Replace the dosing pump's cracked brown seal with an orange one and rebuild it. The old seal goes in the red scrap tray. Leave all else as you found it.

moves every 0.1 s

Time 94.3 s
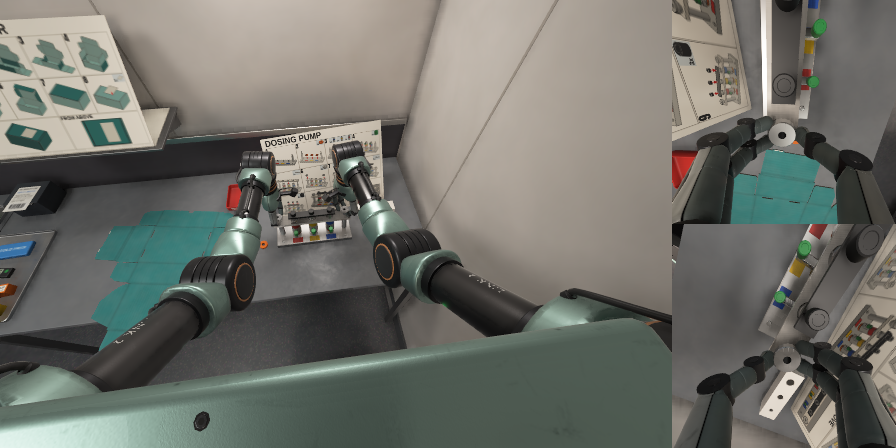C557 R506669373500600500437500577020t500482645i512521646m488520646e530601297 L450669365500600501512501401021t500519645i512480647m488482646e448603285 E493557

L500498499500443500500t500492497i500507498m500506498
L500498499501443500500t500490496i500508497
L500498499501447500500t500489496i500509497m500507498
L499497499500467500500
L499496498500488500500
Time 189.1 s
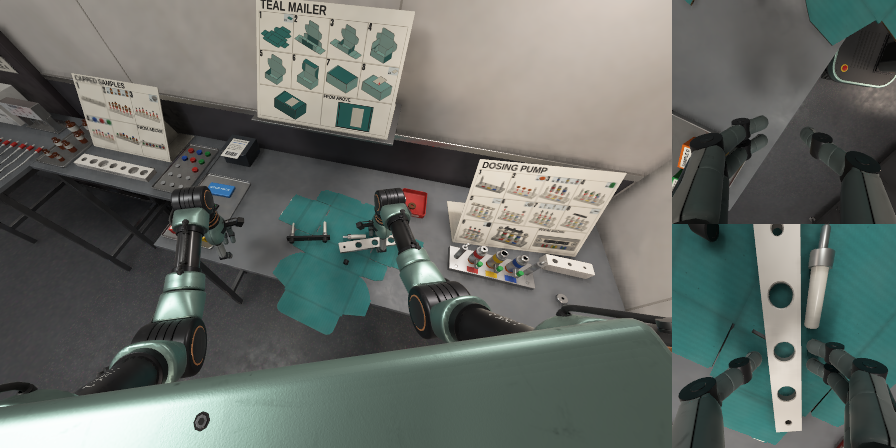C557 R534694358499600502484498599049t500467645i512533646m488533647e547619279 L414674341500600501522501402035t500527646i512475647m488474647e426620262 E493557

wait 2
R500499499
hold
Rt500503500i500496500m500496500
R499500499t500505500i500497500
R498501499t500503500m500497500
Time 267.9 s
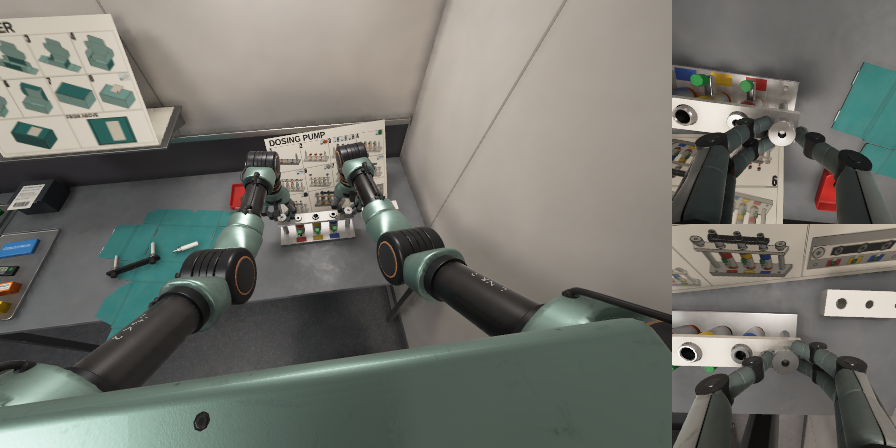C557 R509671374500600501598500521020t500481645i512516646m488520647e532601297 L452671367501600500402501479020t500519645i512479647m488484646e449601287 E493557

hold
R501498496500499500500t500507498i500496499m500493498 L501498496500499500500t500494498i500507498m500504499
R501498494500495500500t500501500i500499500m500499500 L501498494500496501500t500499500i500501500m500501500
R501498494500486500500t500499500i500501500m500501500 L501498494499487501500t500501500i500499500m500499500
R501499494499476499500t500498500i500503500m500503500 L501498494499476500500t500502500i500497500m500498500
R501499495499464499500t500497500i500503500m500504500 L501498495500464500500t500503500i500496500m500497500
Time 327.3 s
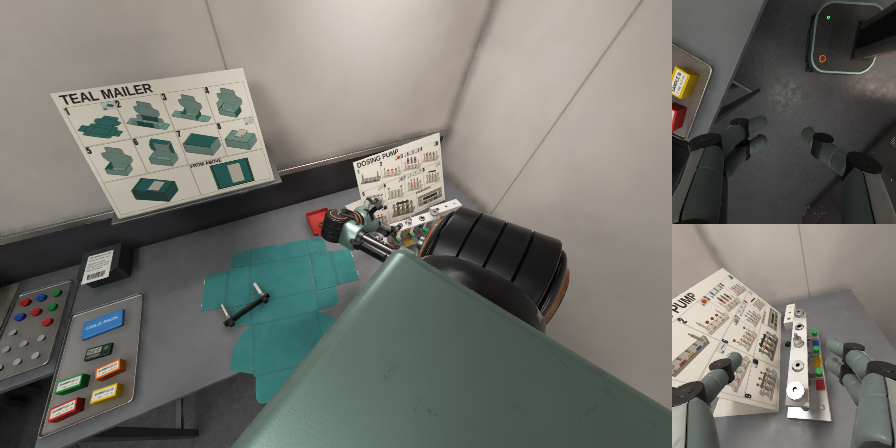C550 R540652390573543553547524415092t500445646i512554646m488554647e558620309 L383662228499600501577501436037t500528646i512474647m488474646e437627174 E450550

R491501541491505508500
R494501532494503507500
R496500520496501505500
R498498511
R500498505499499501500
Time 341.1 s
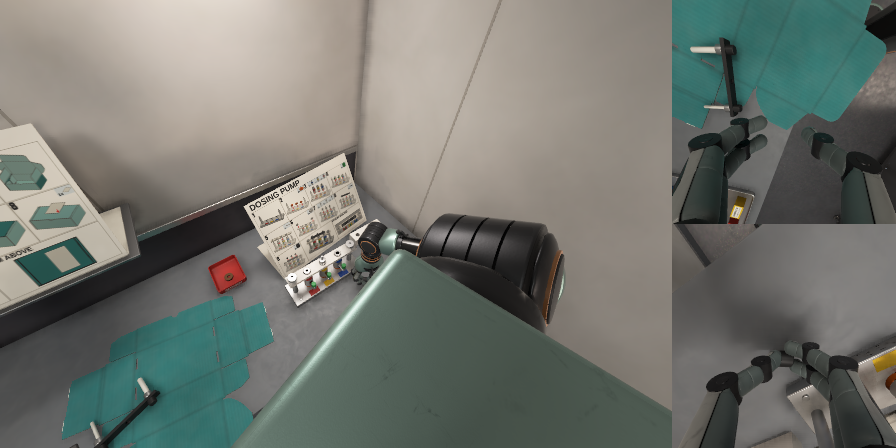C550 R523695350500600500401500487003t500490645i512509646m488513646e583606308 L383662228499600501577501436037t500528646i512474647m488474646e437627174 E450550

R496505495
R499504497
hold
R500500499501500500500
hold
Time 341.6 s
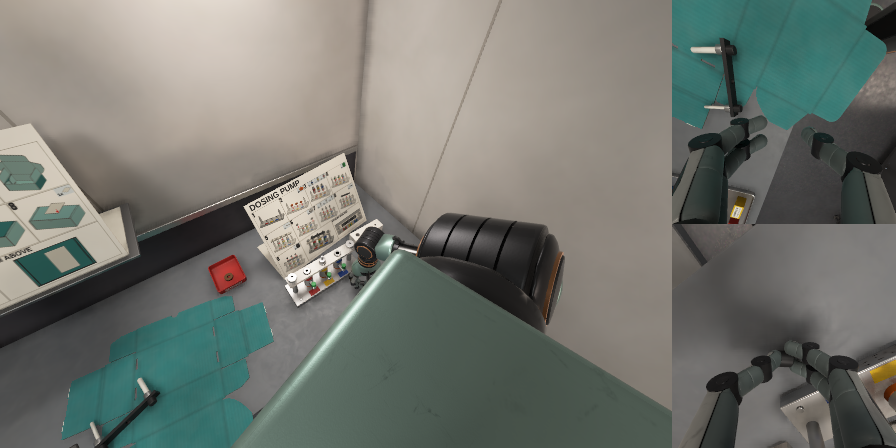C550 R521697349500600500401500488003t500490645i512509646m488513646e581609305 L383662228499600501577501436037t500528646i512474647m488474646e437627174 E450550

hold
hold
hold
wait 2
R501499500
hold
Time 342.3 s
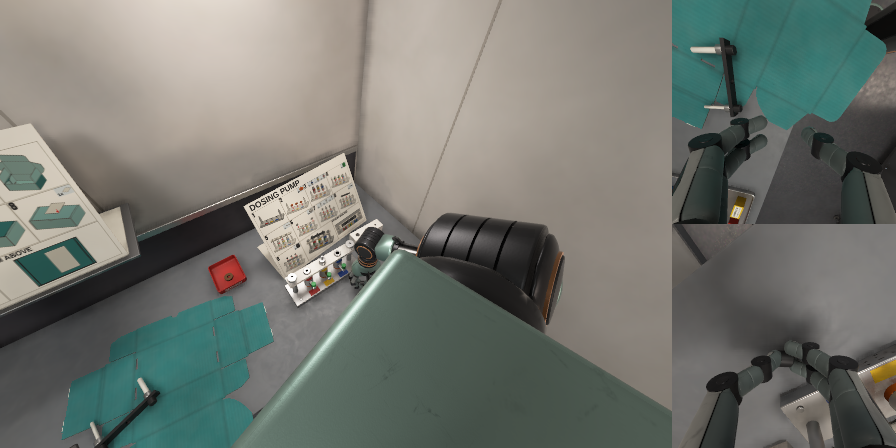C550 R522697349500600500401500488003t500490645i512509646m488513646e581609305 L383662228499600501577501436037t500528646i512474647m488474646e437627174 E450550

hold
hold
R500500499
R500501499
R500502499
hold
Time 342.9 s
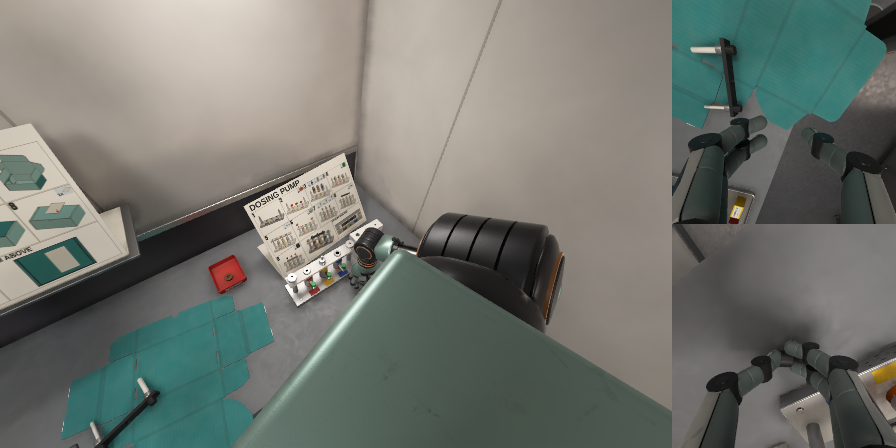C550 R521698349500600500401500488003t500490645i512509646m488513646e581609305 L383662228499600501577501436037t500528646i512474647m488474646e437627174 E450550

R500501498
hold
R500499499
hold
hold
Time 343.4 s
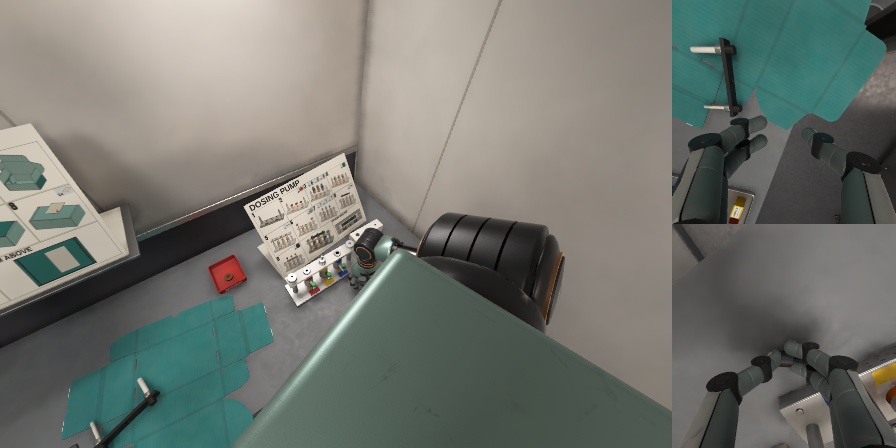C550 R521698349500600500401500488003t500490645i512508646m488513646e580610305 L383663228499600501577501436037t500528646i512474647m488474646e436627174 E450550

hold
R501499499
hold
Rt500508497i500499500m500489496
Rt500503499i500499500m500496499
Rt500499500i500501500m500501500
Rt500498500i500502500m500502500
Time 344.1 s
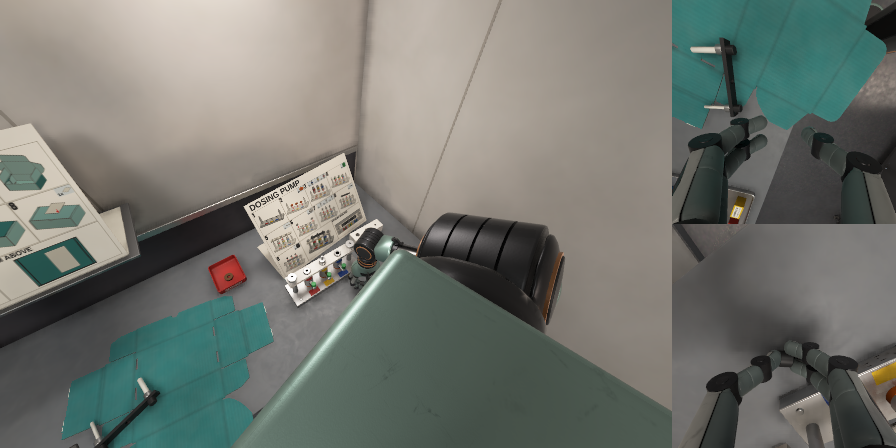C550 R521698349500600500401500488005t500489645i512509646m488514646e581609305 L383662228499600501577501436037t500528646i512474647m488474646e436627174 E450550

Rt500497500i500504500m500503500
Rt500496500i500505500m500504500
Rt500489500i500512501m500510500
Rt500490500m500507500
Rt500492500i500508500
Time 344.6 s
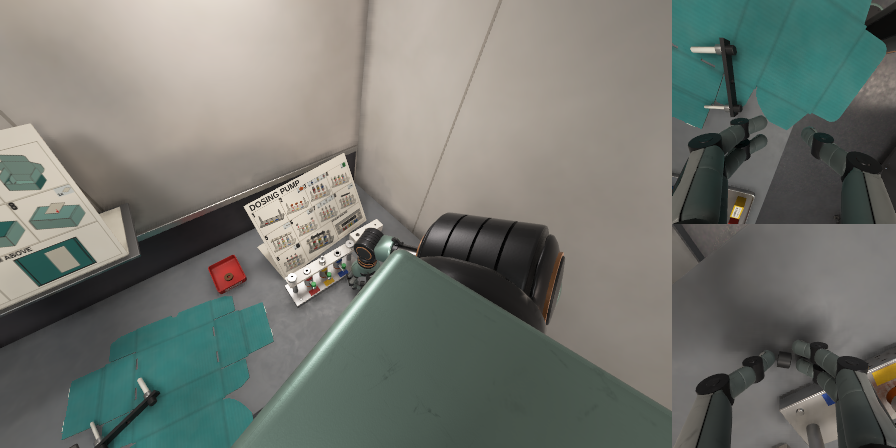C550 R521698349500600500401500488024t500479645i512519647m488522646e581609304 L383662228499600501577501436037t500528646i512474647m488474646e437627174 E450550

Ri500504500
hold
hold
R500498499
R500497498
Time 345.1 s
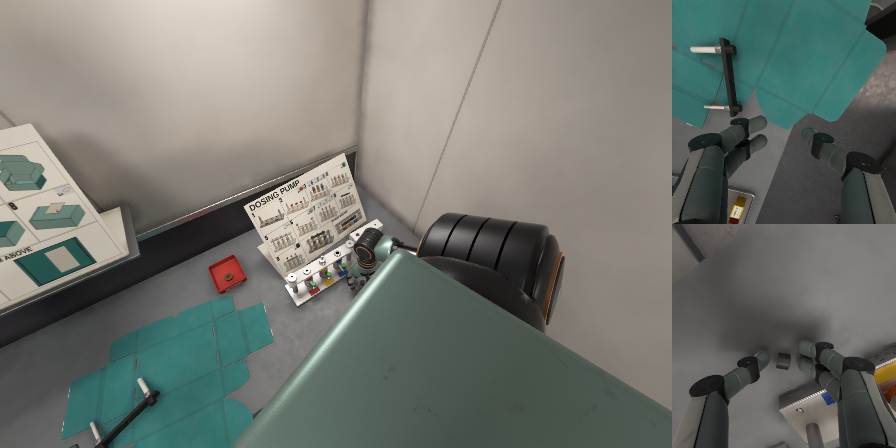C550 R521697349500600500401500488030t500476645i512522646m488523646e581609305 L383662228499600501577501436037t500528646i512474647m488474646e437627174 E450550

R500497498
hold
R500498499
hold
hold
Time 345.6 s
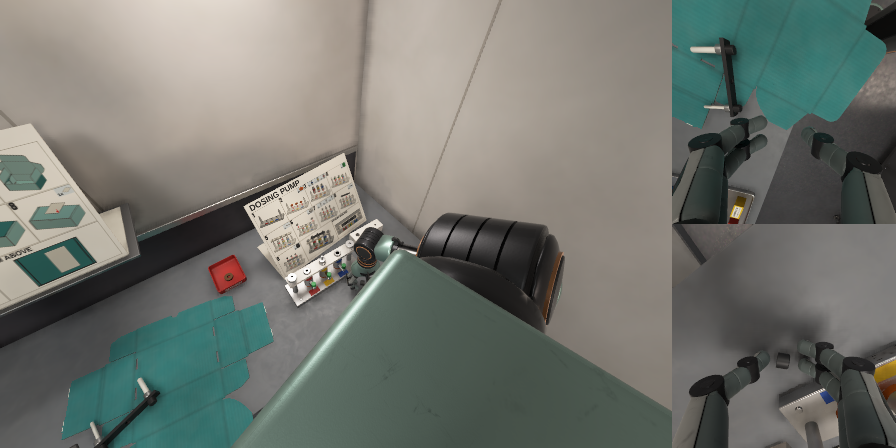C550 R521697349500600500401500488030t500476645i512522646m488523646e581609305 L383662228499600501577501436037t500528646i512474647m488474646e437627174 E450550

R502492498500507500500
R503486496500516500500
R504487496500526500500
R505492497500534500500
R505496498500537500500
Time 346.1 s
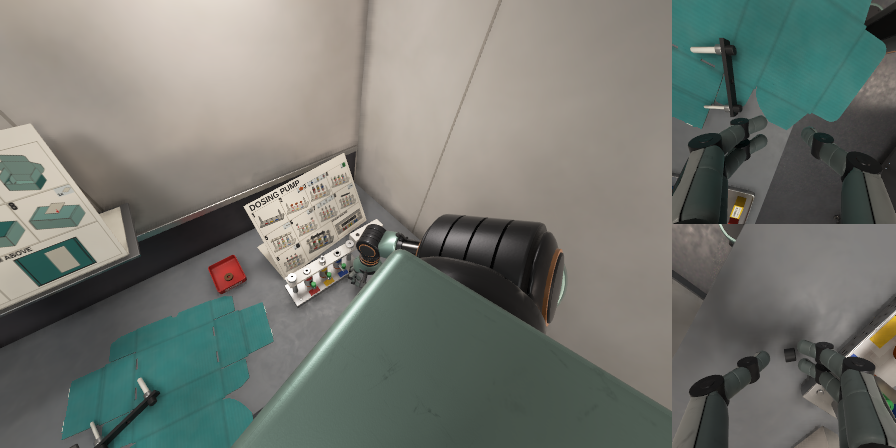C550 R523692348500600500405500532030t500476645i512522646m488523646e585604307 L383662228499600501577501436037t500528646i512474647m488474646e436627174 E450550

R506497498500539501500
R504498499500539501500
R502498500500540500500
R500499502500540500500
R498499503500539500500
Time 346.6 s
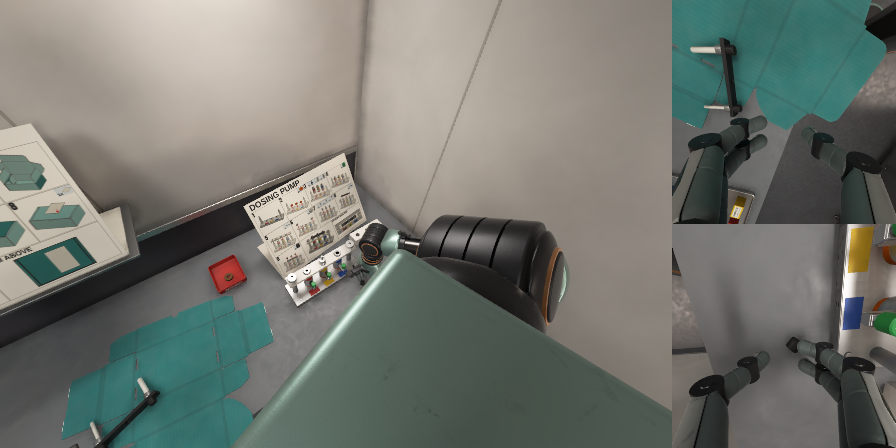C550 R524692349500600500452500588030t500476645i512522646m488523646e586602309 L383662228499600501577501436037t500528646i512474647m488474646e436627174 E450550

R496500504500539500500
R495502505500537500500
R495505504500532500500
R496507503500525500500
R499508501500514500500
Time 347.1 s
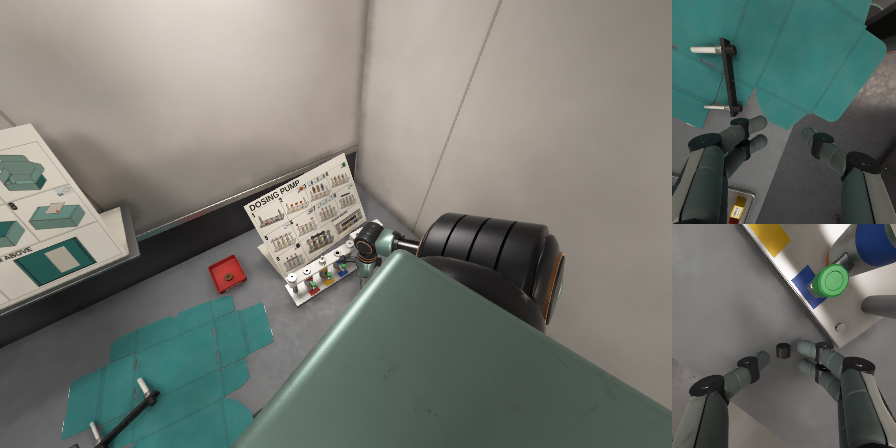C550 R522695351500600500508500600030t500476645i512522646m488523646e582607308 L383662228499600501577501436037t500528646i512474647m488474646e437627174 E450550

R500507499
R500505499
hold
R501500499
hold
hold
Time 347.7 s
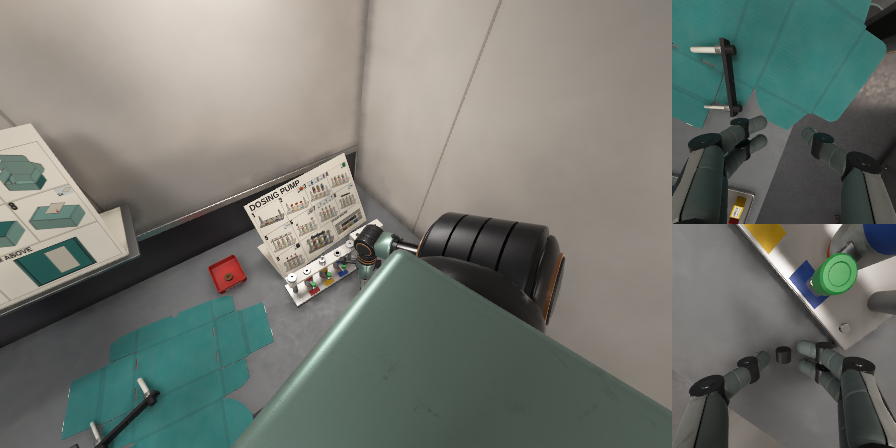C550 R522697351500600500510500600030t500476645i512522646m488523646e580609306 L383662228499600501577501436037t500528646i512474647m488474646e437627174 E450550

hold
R500501498t500505500i500495500m500495500
R499503497
R499502497m500495500
Rt500505500i500495500m500495500
Ri500495500m500495500
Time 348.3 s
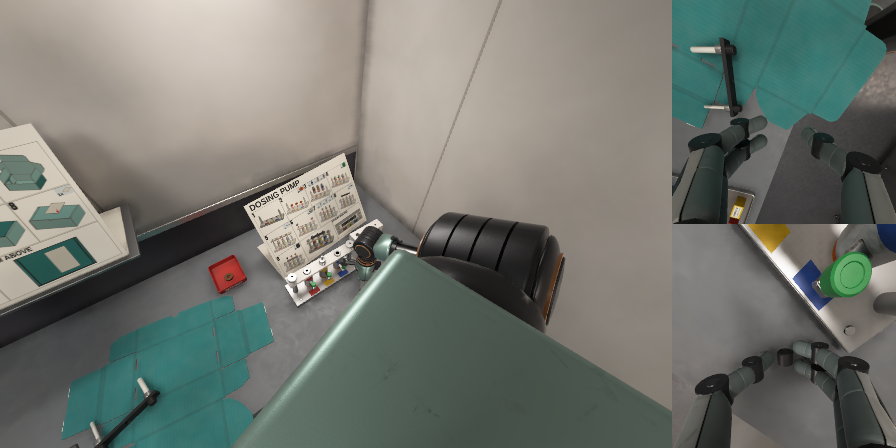C550 R521698351500600500509500600020t500481645i512518646m488518647e580610305 L383662228499600501577501436037t500528646i512474647m488474646e437627174 E450550

Rt500505500i500495500m500495500
Rt500505500i500495500m500495500
Rt500499500i500495500m500499500
Rt500502499i500498499m500498499
Rt500506497i500497498m500495498
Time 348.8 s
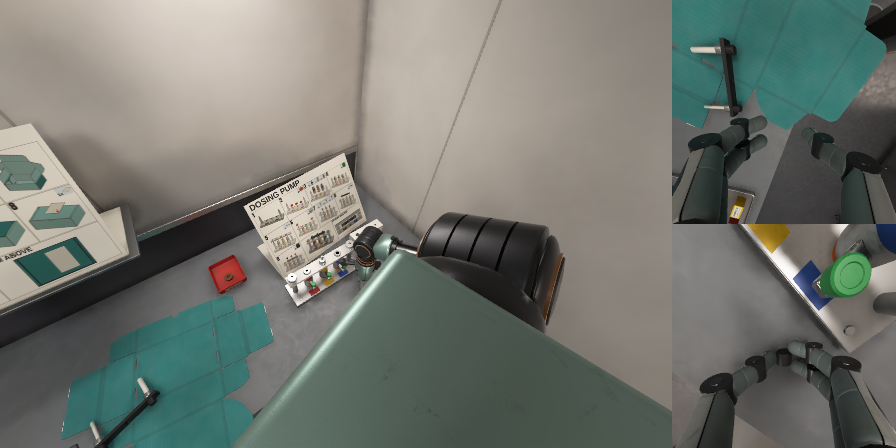C550 R521698351500600500509500600013t500483646i512512647m488514647e580610305 L383662228499600501577501436037t500528646i512474647m488474646e437627174 E450550

R501499499500500501500t500508497
R501495500499500502500
R502492500498499503500m500495498
R502493500495497506500m500494498
R502495500492496509500m500493498
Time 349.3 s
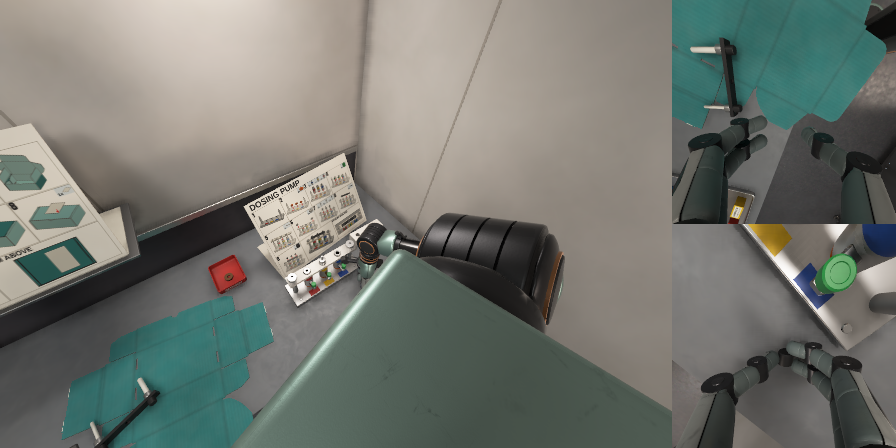C550 R522696351496600497508503600009t500486645i512511645m488515647e583605309 L383662228499600501577501436037t500528646i512474647m488474646e437627174 E450550

R501496500492495512500
R501497500492495514500
R502497500492496515500i500499500m500493497
R502496500493497515500i500498500m500492497
R502496499494498516500t500506498
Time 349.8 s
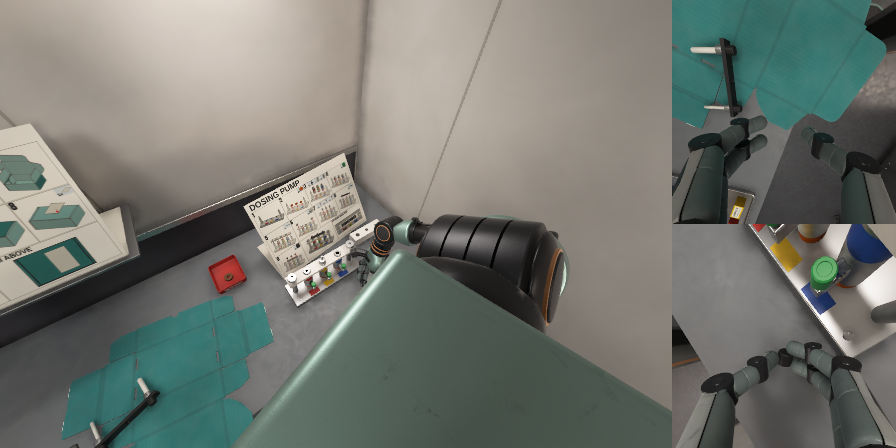C550 R522694351471593479496520598009t500486645i512511646m488514647e587597315 L383662228499600501577501436037t500528646i512474647m488474646e436627174 E450550

R502497499495499516500
R502497499496499517500
R501498498497499518500t500507498m500492497
R500498497498500518500m500491497
R499498497499501518500
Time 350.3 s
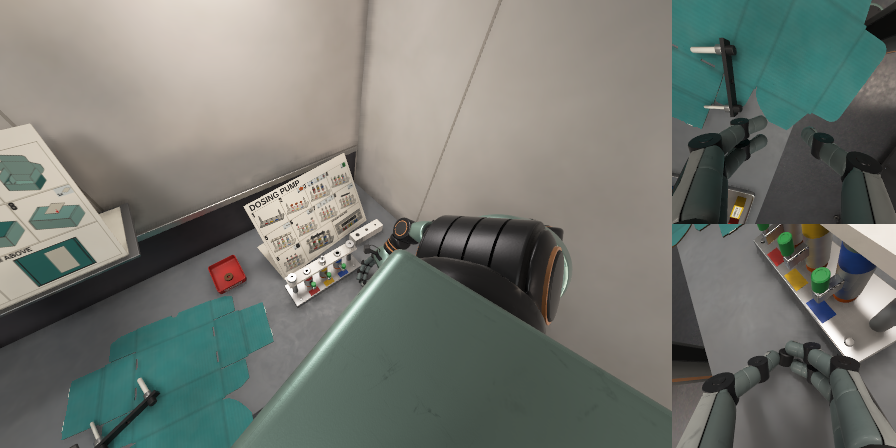C550 R521693350444578473487524596008t500487645i512510646m488514647e588596315 L383662228499600501577501436037t500528646i512474647m488474646e436627174 E450550

R500499497500502519500t500507497i500498499
R499500496502503520500m500490496
R499500495504505520500
R500501495505506520500
R500502496506506520500
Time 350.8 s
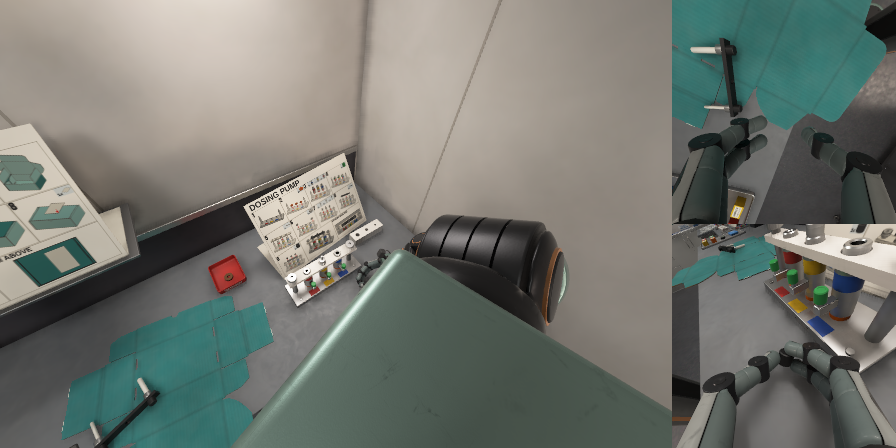C550 R520693349417553481487515598007t500487645i512509645m488514646e585603308 L383662228499600501577501436037t500528646i512474647m488474646e436627174 E450550

R499503497507507519500
R499504497508507516500t500507497i500500501
R499504497507507512500
R498503498504504507500
R499503498502502503500
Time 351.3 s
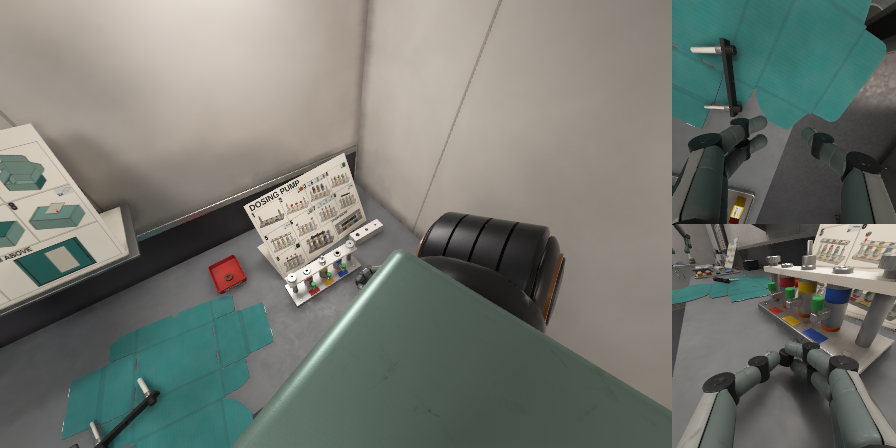C550 R519694349405531496496501600007t500487645i512509646m488514646e578612303 L383662228499600501577501436037t500528646i512474647m488474646e436627174 E450550

R500502498
R500501498
hold
hold
hold
R500502499
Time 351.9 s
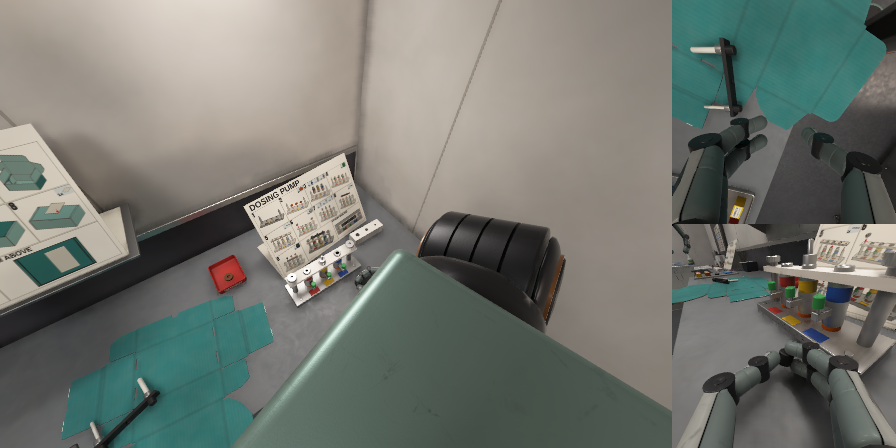C550 R519695348405531497497500600007t500487645i512509646m488514646e577613303 L383662228499600501577501436037t500528646i512474647m488474646e436627174 E450550

R500504500
R500503500
R501501499
hold
hold
Rt500503499m500495499
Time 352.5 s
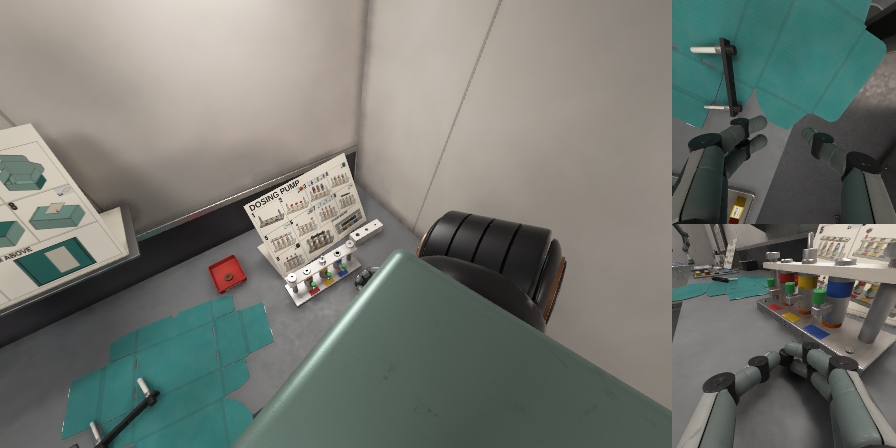C550 R519697348405531497496500600007t500487645i512509646m488514646e575614304 L383662228499600501577501436037t500528646i512474647m488474646e436627174 E450550

Rt500500501m500499500
Rt500498500i500502500m500501500
Rt500497499i500503500m500503499
Rt500497499i500505500m500504499
Rt500492500i500511501m500508500
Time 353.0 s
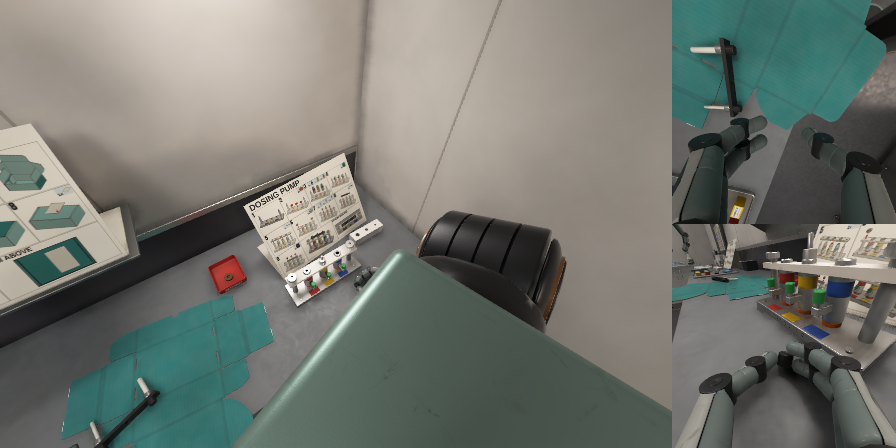C550 R519697348405531497496500600013t500484645i512511646m488517646e575614304 L383662228499600501577501436037t500528646i512474647m488474646e436627174 E450550

Rt500490500i500513500m500508500
Ri500511500
Rt500495500
hold
hold
hold
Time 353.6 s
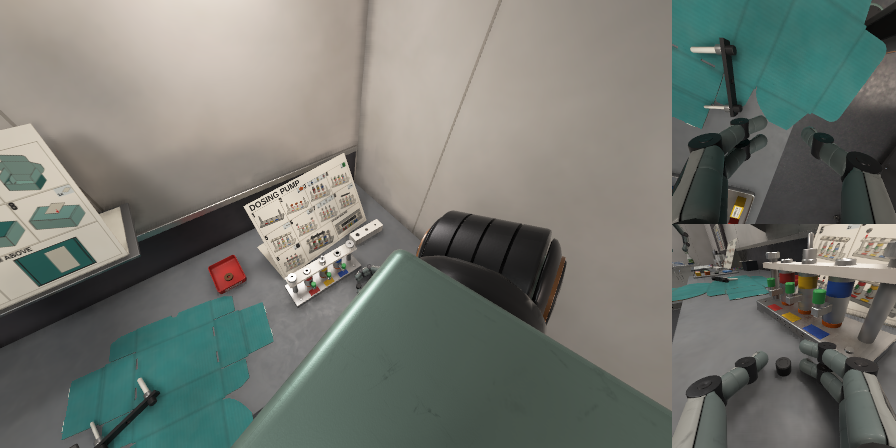C550 R519697348405531497496500600034t500474645i512525646m488525646e575614304 L383662228499600501577501436037t500528646i512474647m488474646e436627174 E450550

R502492499 L498501502t500494500i500505500m500505500
R503483499501500500500 L494502507
R500474495502498501500 L489503512500500499500t500494500i500505500m500505500
R494466490504495502500 L485504516499500499500t500496499
R480464481507490502500 L483506519499499499500t500490497i500508498m500507498
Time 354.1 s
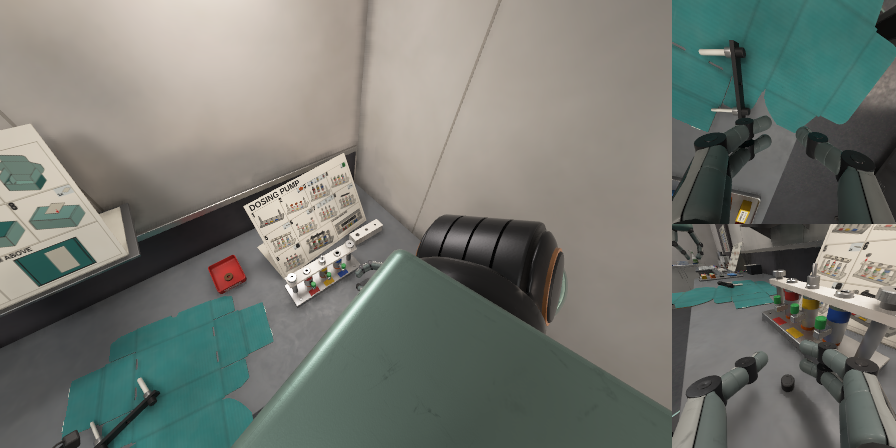C550 R518686347405530494493497600034t500474645i512525646m488525646e586606302 L378664234500600500577500436025t500521646i512479647m488479646e434627182 E450550

R467467474510486503500 L481508520499499499500t500499500i500501500m500501500
R459472470513483505500 L481509519t500502501
R456476469516481505500 L482511517499499499500
R455478470518479505500 L482514516
R457480470518478505500 L483516516500500499500
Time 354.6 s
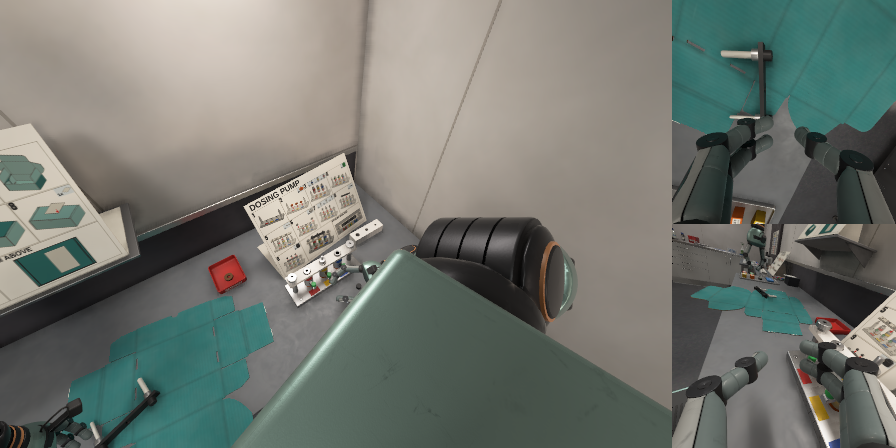C550 R497672331408528471463471588034t500474645i512525646m488525646e589602303 L368670244503600498578496437023t500521646i512480646m488480646e427625196 E450550

R456482470520477506500 L484519515500500499500
R455485472522477506500 L485520513499499499500
R452488481522478505500 L490517509
R448490490523478505500 L493513506
R447493496523478505500 L496509502
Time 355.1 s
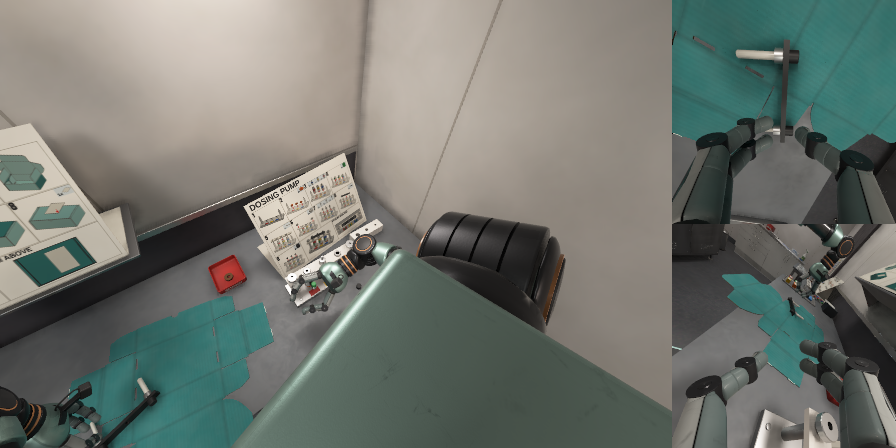C550 R471665318423536448439437547034t500474645i512525646m488525646e574616301 L362680251505600497578494438023t500521646i512480646m488480646e421620205 E450550

R446496498524478505500 L498505501
R445498500524480505500 L500502500500500500500
R445498501524481504500 L500501500
R445499503523482504500
R446500504523483504500
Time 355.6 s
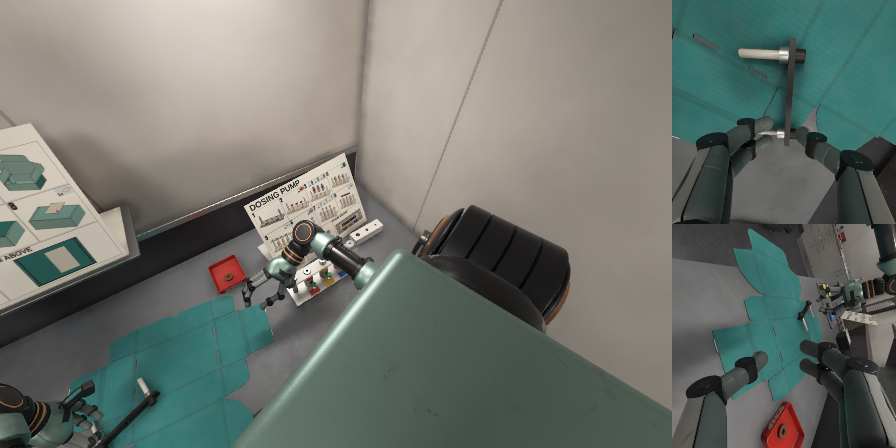C550 R441664319440554441438422490034t500474645i512525646m488525646e536628300 L361682251505600497578494438023t500521646i512480646m488480646e421620206 E450550

R448500503521486503500
R448499501518488503500
R454498500515490502500
R463498501512493501500
R476499502508496501500
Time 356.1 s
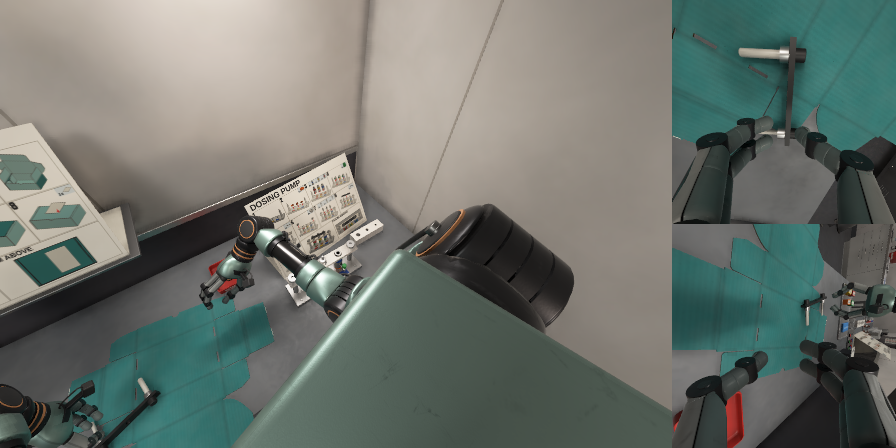C550 R415665320450569448448428454034t500474645i512525646m488525646e507623299 L361682251505600497578494438023t500521646i512480646m488480646e422620205 E450550

R488499501504498501500
R495499501
R497499501501500500500
hold
hold
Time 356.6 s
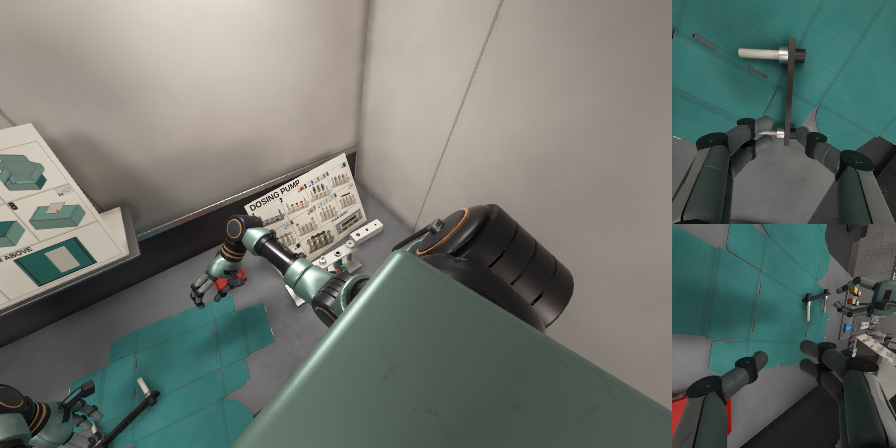C550 R411665320450571450450429450034t500474645i512525646m488525646e502621300 L361682251505600497578494438023t500521646i512480646m488480646e422620205 E450550

hold
hold
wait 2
R502498500
L501499501
hold
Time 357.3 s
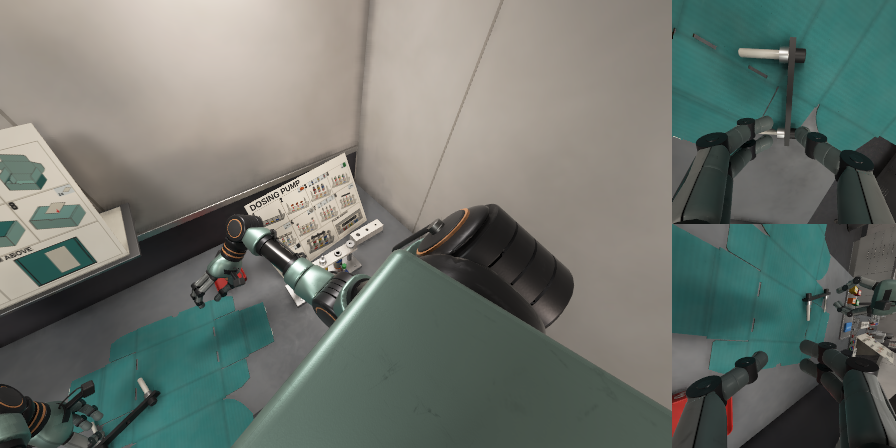C550 R411665321450571450450430450034t500474645i512525646m488525646e502621300 L361682251505600497578494438023t500521646i512480646m488480646e422620206 E450550

hold
hold
L504506499500500499500
L506515498499500499500
L507523498499500499500
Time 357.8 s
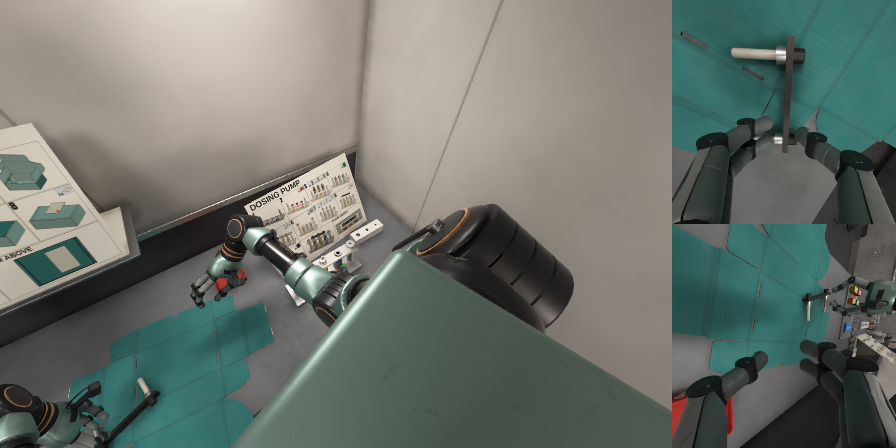C550 R411665321450571450450430450034t500474645i512525646m488525646e502621300 L363687251506600496578492438023t500521646i512480646m488480646e422620206 E450550

L507525499499500499500
L504521499
L501514499
L501507499
L501502499
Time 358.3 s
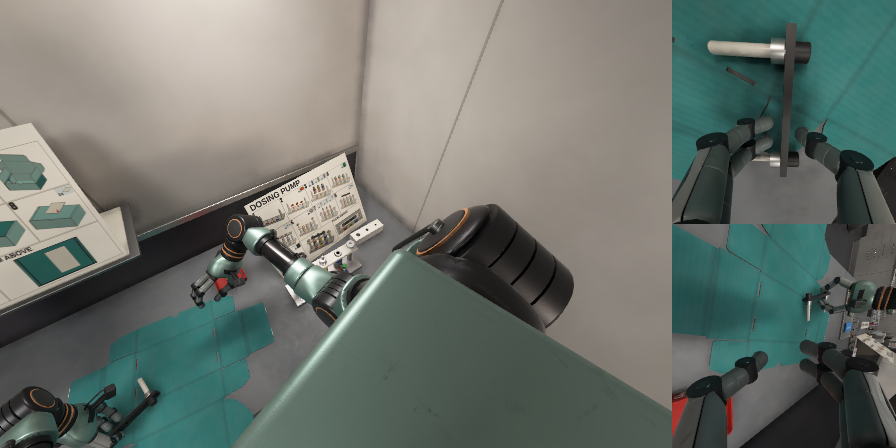C550 R411665321450571450450430450034t500474645i512525646m488525646e503621300 L364696251507600495578491438023t500521646i512480646m488480646e422619208 E450550

L501500499
hold
hold
L502501499502499502500t500495500i500505500m500504500
L503502499504499504500
Lt500494500i500505500m500505500
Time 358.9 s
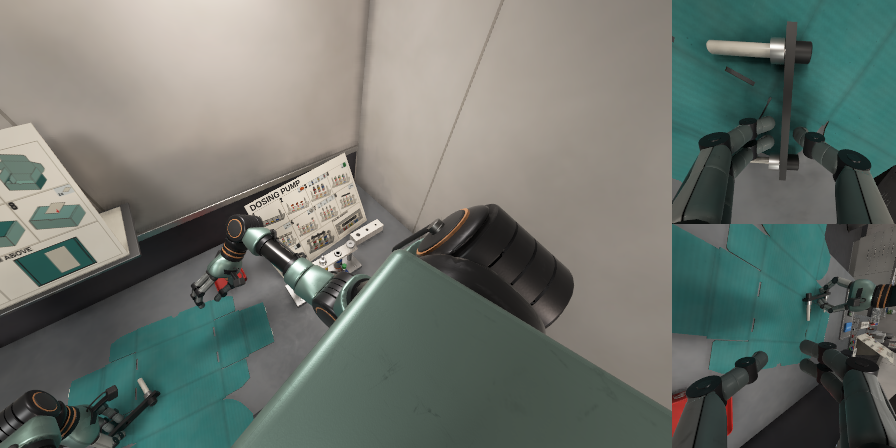C550 R411665321450571450450430450034t500474645i512525646m488525646e503621300 L364697251504600498579495438017t500517646i512483647m488483646e424621205 E450550

L501499499501500502500t500495500i500505500m500505500
Lt500495500i500505500m500505500
R501500500 Lt500495500i500505500m500505500
Lt500495500i500505500m500505500
Lt500500499i500505500m500505500
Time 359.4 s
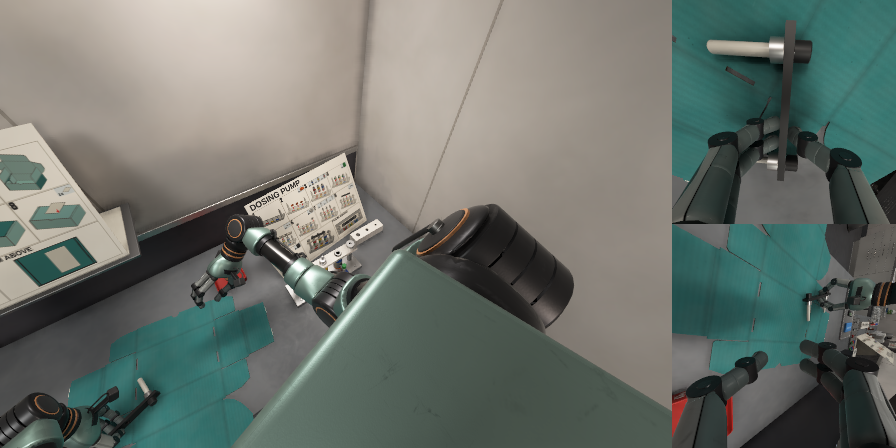C550 R411665321450571450450430450034t500474645i512525646m488525646e502621300 L364697251503600499579497438005t500512646i512489647m488489647e425622205 E450550

Lt500495498i500503499m500503499
Lt500486493i500509495m500509496
Lt500477488i500515492m500514492
L501497499t500476487i500517492m500516492
L501489499m500516492
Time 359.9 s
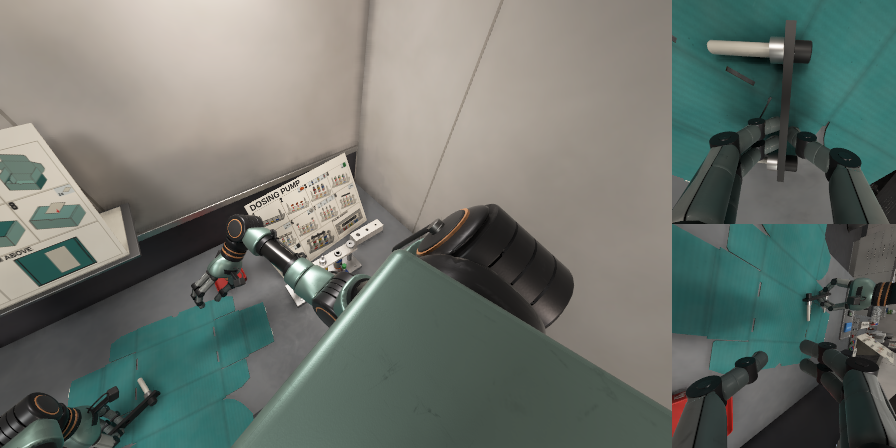C550 R411665321450571450450430450034t500474645i512525646m488525646e503621300 L364697251503600499579497438002t500510645i512491646m488490646e425622205 E450550

L501482499t500478488i500517492
L500482500
L500486500
L500491500
L501495500
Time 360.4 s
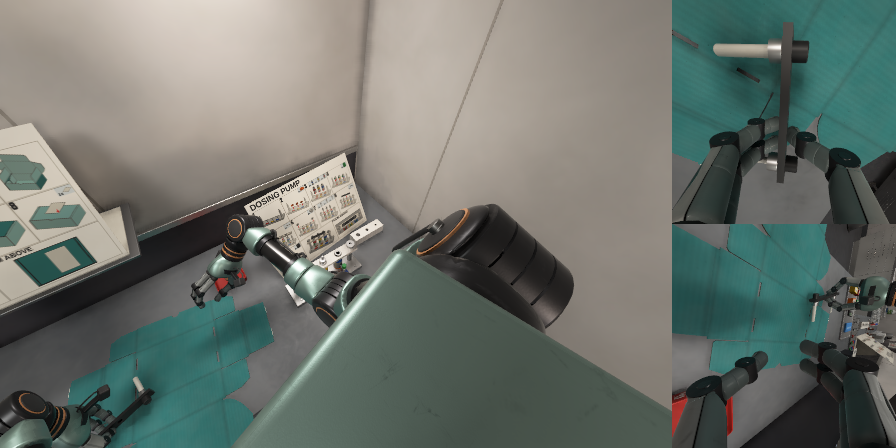C550 R411665321450571450450430450034t500474645i512525646m488525646e503621300 L364690251503600499579497438002t500509645i512490647m488490646e425622204 E450550

hold
hold
hold
L501498500
L503494503500499499500
L505489507500497498500
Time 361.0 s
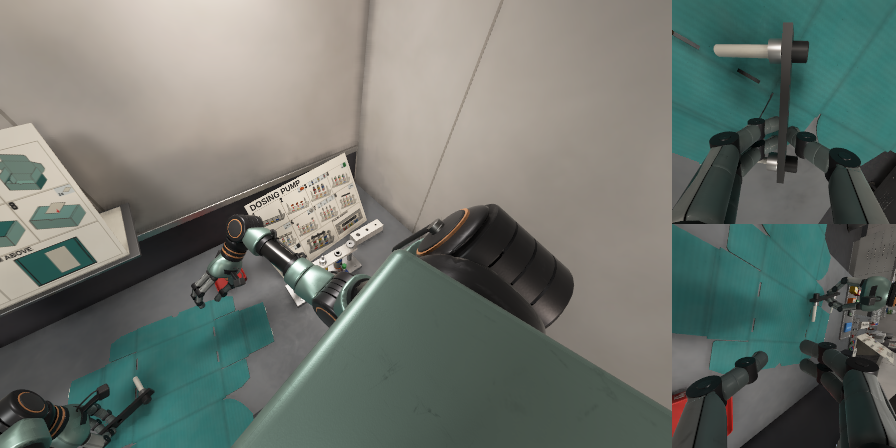C550 R411665321450571450450430450034t500474645i512525646m488525646e503621300 L365689251504600498579496439002t500509645i512490647m488490646e425622204 E450550

L507485512501493497500
L509484516501488495500
L513485521501484492500
L515486525501481490500
L516490525502480489500
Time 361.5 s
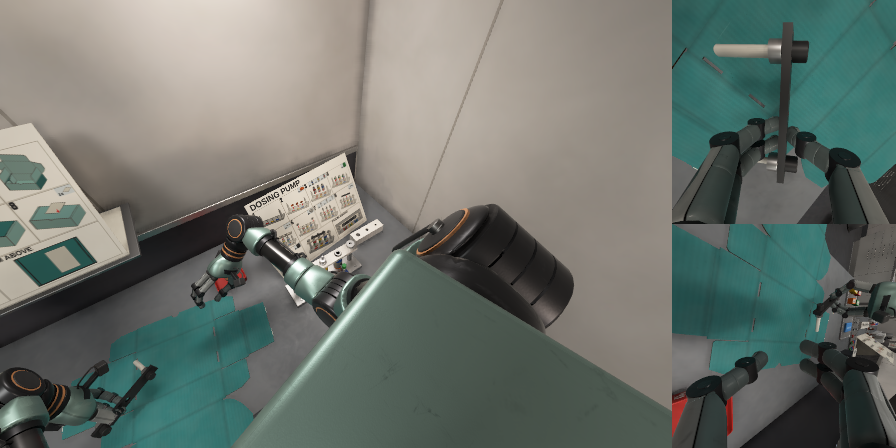C550 R411665321450571450450430450034t500474645i512525646m488525646e503621300 L370682262515599502590487460002t500509645i512490647m488490646e423619211 E450550

L516492524502479490500
L516494523501479490500
L516496523501479490500t500479489i500518491
L514496521502479490500
L514496520502479490500
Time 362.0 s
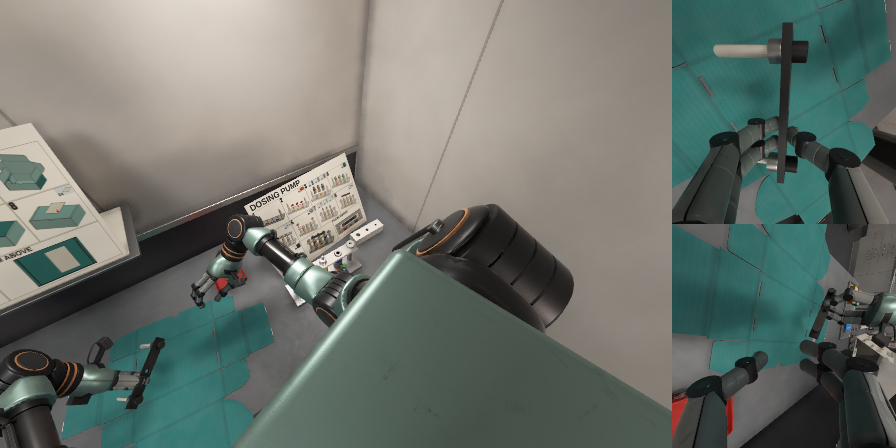C550 R411665321450571450450430450034t500474645i512525646m488525646e503621300 L379679275531594514595469497002t500509645i512490647m488490646e421616216 E450550

L515496520502479490500
L518497521502479489500
L519497520502479489500
L520497520502478490500
L521498521502479490500
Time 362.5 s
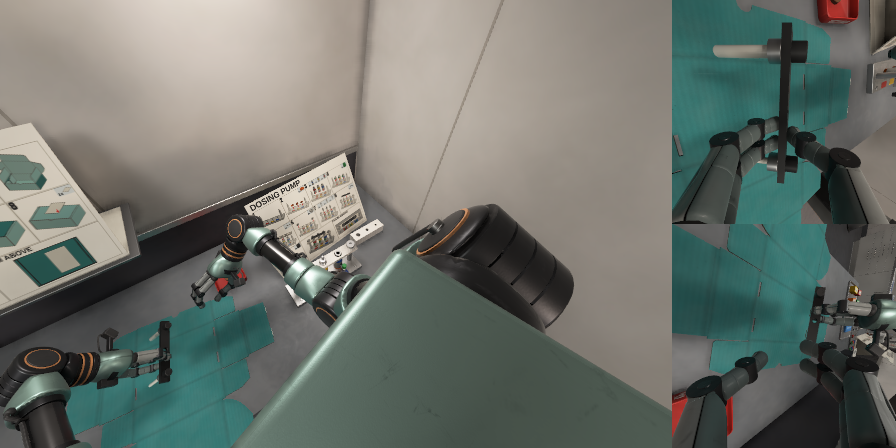C550 R411665321450571450450430450034t500474645i512525646m488525646e503621299 L388678287540586531581451532002t500509645i512490647m488490646e424617217 E450550

L523500521501480490500
L523500521501482491500
L523501518501484493500
L521500515501488495500
L517500510501492497500
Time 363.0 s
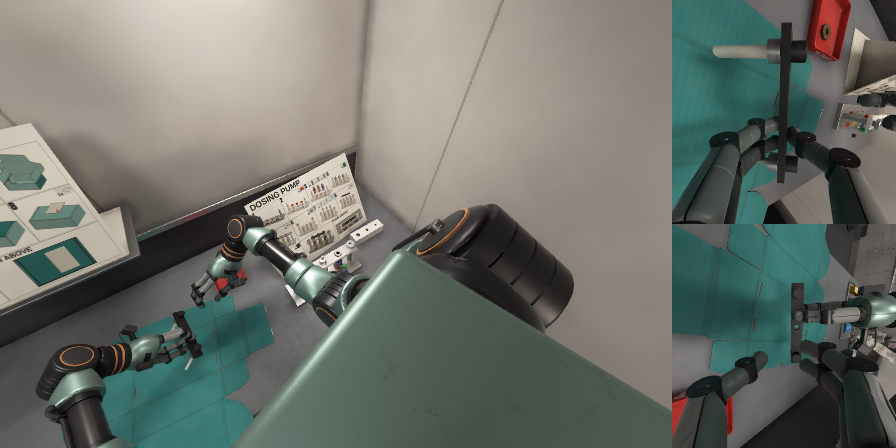C550 R411665321450571450450430450034t500474645i512525646m488525646e502621300 L400679298541579545559439554002t500509645i512490647m488490646e433621218 E450550

L511499507501496498500
L506499503
L504499502
hold
L502499499i500519490m500517492
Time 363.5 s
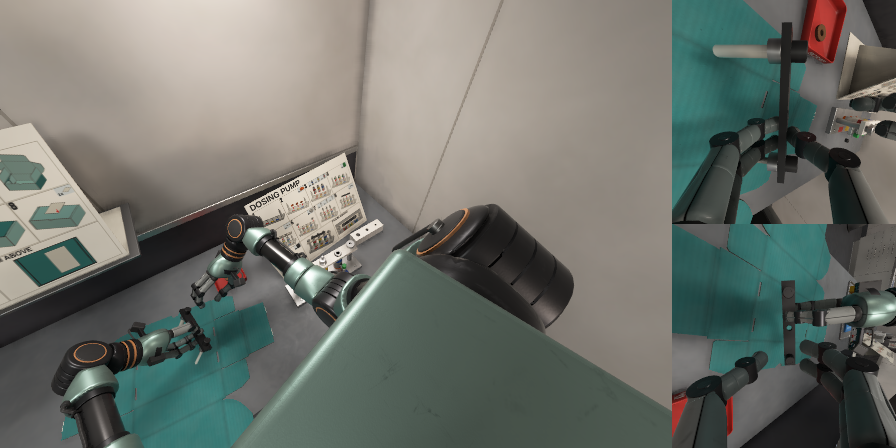C550 R411665321450571450450430450034t500474645i512525646m488525646e503621300 L403679301541578547555438555002t500509645i512490647m488490646e436621218 E450550

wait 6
L500499499
hold
hold
hold
R497502497500500501500
